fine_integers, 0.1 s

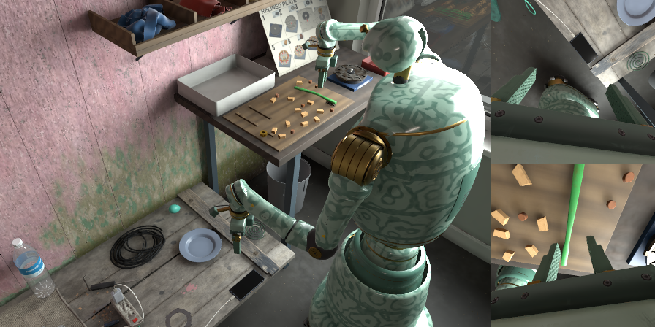R 502 -353 908, -1 0 -100, 28 -96 0, 42. L 422 292 630, 0 0 -100, 47 -88 0, 110. Base. Camera -139 991 1746, 46 -60 -66, -80 -61 0
50227,-35264,90776,31099,4370,-133,4214,42171,29190,63033,-30466,-7593,30,11000,0,0,0

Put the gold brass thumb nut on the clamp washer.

50827,-29073,90621,30727,6671,-20,4214,42169,29194,63024,-30474,-7596,27,11000,-1,6,0
